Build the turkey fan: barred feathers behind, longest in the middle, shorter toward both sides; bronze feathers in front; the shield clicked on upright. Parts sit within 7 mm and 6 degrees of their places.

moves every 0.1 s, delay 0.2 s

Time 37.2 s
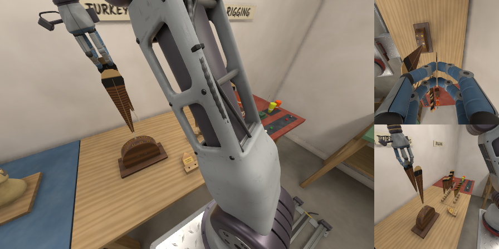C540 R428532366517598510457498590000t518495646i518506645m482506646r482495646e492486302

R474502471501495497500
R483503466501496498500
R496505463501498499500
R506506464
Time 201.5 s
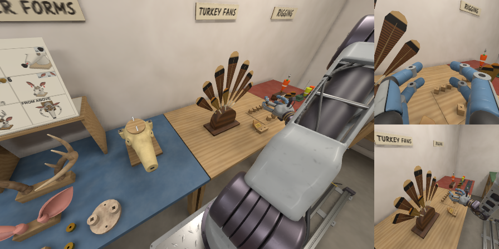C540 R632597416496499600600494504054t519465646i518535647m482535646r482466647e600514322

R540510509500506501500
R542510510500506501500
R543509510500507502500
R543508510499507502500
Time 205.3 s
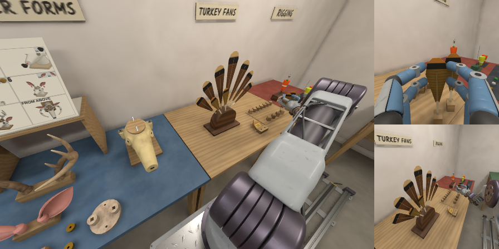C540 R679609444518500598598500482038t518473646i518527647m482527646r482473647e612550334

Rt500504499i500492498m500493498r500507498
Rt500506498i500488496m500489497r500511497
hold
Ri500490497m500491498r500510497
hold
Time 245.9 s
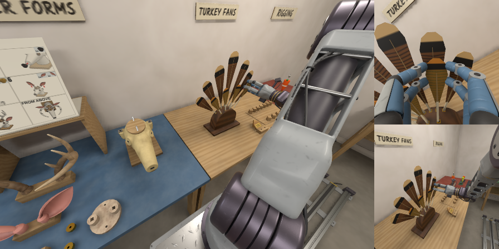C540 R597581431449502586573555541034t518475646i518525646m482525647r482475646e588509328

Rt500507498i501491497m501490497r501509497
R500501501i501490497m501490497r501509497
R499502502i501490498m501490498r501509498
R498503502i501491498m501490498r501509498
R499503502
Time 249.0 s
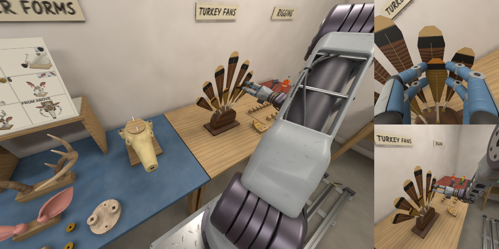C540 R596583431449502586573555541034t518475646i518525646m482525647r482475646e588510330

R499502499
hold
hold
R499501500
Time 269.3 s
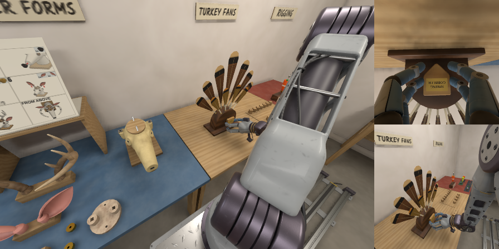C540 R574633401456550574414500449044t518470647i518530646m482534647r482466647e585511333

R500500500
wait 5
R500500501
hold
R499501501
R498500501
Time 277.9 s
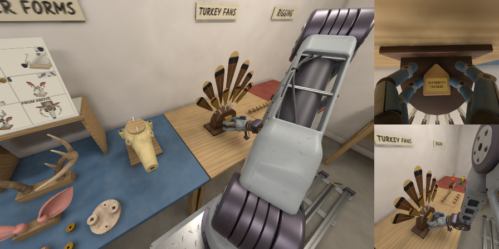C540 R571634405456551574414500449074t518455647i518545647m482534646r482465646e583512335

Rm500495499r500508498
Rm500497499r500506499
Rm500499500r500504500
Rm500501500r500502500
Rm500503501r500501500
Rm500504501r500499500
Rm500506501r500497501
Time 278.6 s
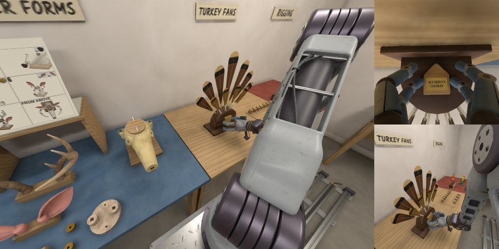C540 R571634405456550575414500449074t518455647i518545647m482536646r482464646e583511335

Rm500507500r500496501
Rm500506500r500494501
Rr500494500
Rr500495500
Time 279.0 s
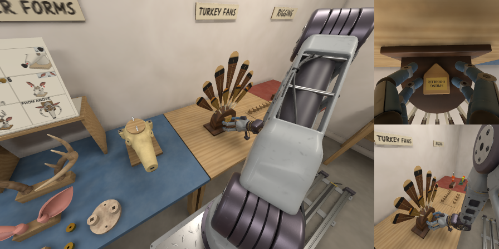C540 R571633405456550575414500449074t518455647i518545647m482541647r482461646e583511335

hold
Rm500501500r500498500
hold
hold
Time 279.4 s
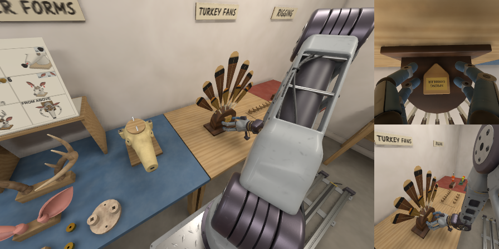C540 R571633405456550575414500449074t518455647i518545647m482545647r482455647e583511335

R503499495t500497500i500504500m500504500r500496500
R506497489t500493500i500507500m500507500r500493500
R509494484t500490500i500510500m500510500r500490500
R511492481t500489500i500511500m500511500r500489500
R514485478t500489500i500512500m500511500r500488500
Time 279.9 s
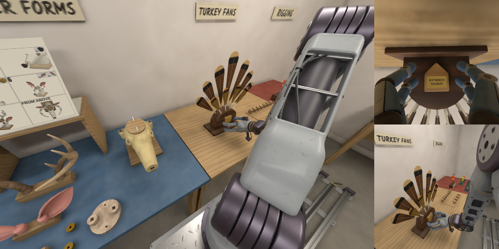C540 R573633402456550575414500450083t518450647i518550647m482550647r482450647e584511333

R515479475500500501500t500488500i500512500m500512500r500488500
R516476473t500489500i500512500m500512500r500489500
R516477472t500491500i500511500m500511500r500489500
R514479475t500494500i500508500m500508500r500492500
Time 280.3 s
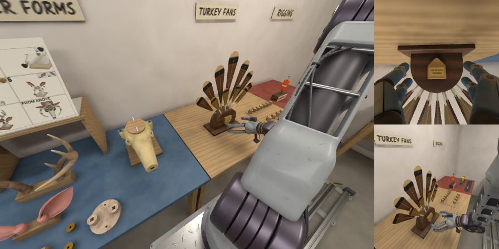C540 R579626392456550575413499450113t518435647i518564647m482564647r482436647e587505325

R512482479t500496500
R509486485
R506490490
R503495495
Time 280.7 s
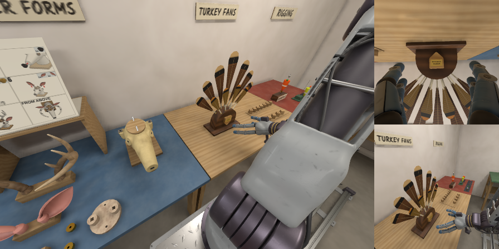C540 R585617381456550575413499450126t518427647i518574647m482574647r482426647e588498313

hold
R500500500
hold
hold
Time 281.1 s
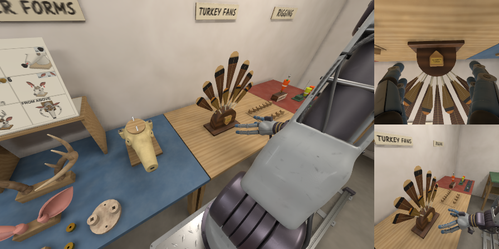C540 R586615379456550575414499450126t518426647i518574647m482574647r482426647e587496310

hold
hold
hold
hold
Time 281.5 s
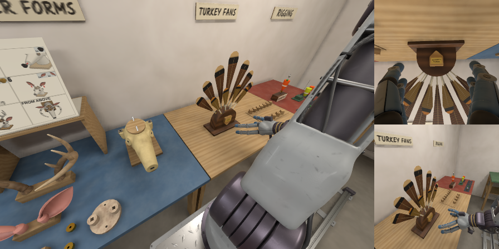C540 R586615380456550575414499450126t518426647i518574647m482574647r482426647e587496310

hold
hold
hold
hold
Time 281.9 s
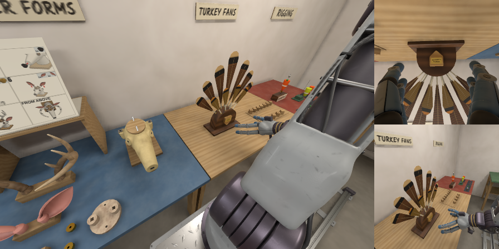C540 R586615380456550575414499450126t518426647i518574647m482574647r482426647e587496310

done
